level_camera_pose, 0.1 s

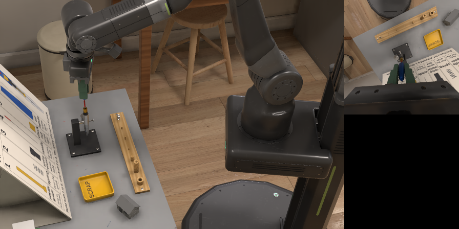R -183 995 1132, 0 100 0, -2 0 -100, 15. Camera 1991, 3 69 73, 100 -5 0
R454749533500600500498500400015

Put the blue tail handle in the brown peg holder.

R458749531500600500477500403000
